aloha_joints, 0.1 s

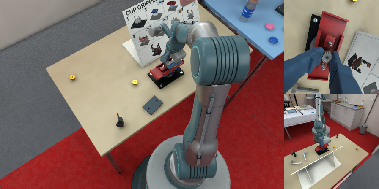R joints 17 15 119 10 36 50, 502 -116 104, 19 5 -98, 95 25 20, 20. Torso joints 125. Base. Camera -38 217 991, 42 -16 -89, -36 -93 0
[0.296, 0.267, 2.078, 0.178, 0.633, 0.879, 0.22, 0.125, 0.000, 0.000, 0.000]

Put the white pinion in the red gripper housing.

[0.295, 0.271, 2.091, 0.181, 0.611, 0.880, 0.17, 0.125, 0.000, 0.000, 0.000]
